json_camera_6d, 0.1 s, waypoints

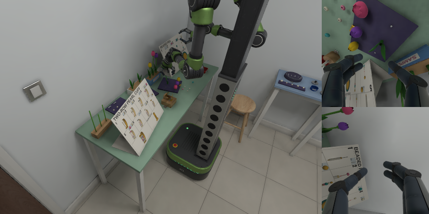R 165 -578 1497, -84 -24 48, -12 -78 -61, 36, tips 0 -27 145, 12 26 147, -12 26 147. L 61 -287 1569, 14 44 89, -98 15 8, 57, tips 0 38 146, 12 -36 147, -12 -36 147. Base. Camera 983, 3 -73 -68
{"right": {"position": [0.165, -0.578, 1.497], "rotation": [-0.524, 0.570, -0.632, -0.120, -0.785, -0.608], "gripper": 0.036, "thumb": [0.000, -0.027, 0.145], "index": [0.012, 0.026, 0.147], "middle": [-0.012, 0.026, 0.147]}, "left": {"position": [0.061, -0.287, 1.569], "rotation": [0.099, 0.883, -0.458, -0.985, 0.152, 0.081], "gripper": 0.057, "thumb": [0.000, 0.038, 0.146], "index": [0.012, -0.036, 0.147], "middle": [-0.012, -0.036, 0.147]}, "base": [0.000, 0.000, 0.000]}

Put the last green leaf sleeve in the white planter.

{"right": {"position": [0.165, -0.578, 1.497], "rotation": [-0.524, 0.570, -0.632, -0.120, -0.785, -0.608], "gripper": 0.036, "thumb": [0.000, -0.027, 0.145], "index": [0.012, 0.026, 0.147], "middle": [-0.012, 0.026, 0.147]}, "left": {"position": [0.058, -0.249, 1.602], "rotation": [0.103, 0.878, -0.467, -0.984, 0.159, 0.082], "gripper": 0.056, "thumb": [0.000, 0.037, 0.146], "index": [0.012, -0.037, 0.147], "middle": [-0.012, -0.036, 0.147]}, "base": [0.001, 0.000, 0.000]}
